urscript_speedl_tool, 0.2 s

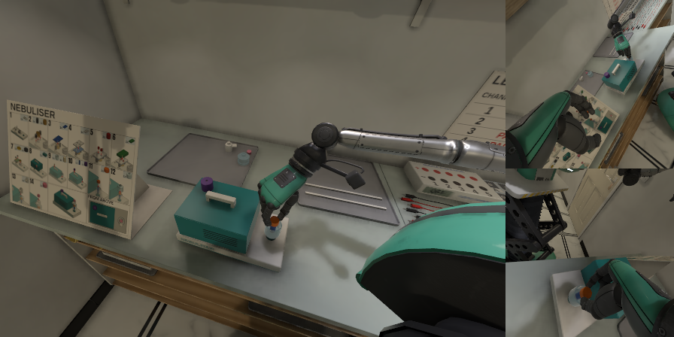R 77 381 278, -1 100 0, -87 0 -49, 10, tips 15 30 124, 16 64 125, 7 45 62, -10 43 56, -22 42 51. L -390 131 192, 0 100 -2, -66 -1 -75, 38, tips 15 -20 124, 24 -73 125, 6 -73 125, -10 -40 66, -22 -39 59. Base. Head -31 33. Camera 1309, 4 63 77, 100 -6 0

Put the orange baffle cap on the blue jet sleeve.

speedl(in_tool([0.002, -0.004, 0.013, 0.00, 0.00, 0.00]), a=5) # right
rq_move(255) # right
set_thumb([0.000, 0.000, 0.000]) # right
set_index([0.000, 0.000, 0.000]) # right
set_middle([0.000, 0.000, 0.000]) # right
set_ring([0.000, 0.000, 0.000]) # right
set_little([0.000, 0.000, 0.000]) # right
speedl(in_tool([0.000, 0.000, 0.000, 0.00, 0.00, 0.00]), a=5) # left
rq_move(154) # left
set_thumb([0.000, 0.000, 0.000]) # left
set_index([0.000, 0.000, 0.000]) # left
set_middle([0.000, 0.000, 0.000]) # left
set_ring([0.000, 0.000, 0.000]) # left
set_little([0.000, 0.000, 0.000]) # left
set_base([0.000, 0.000, 0.00])
set_head([0.00, 0.00])
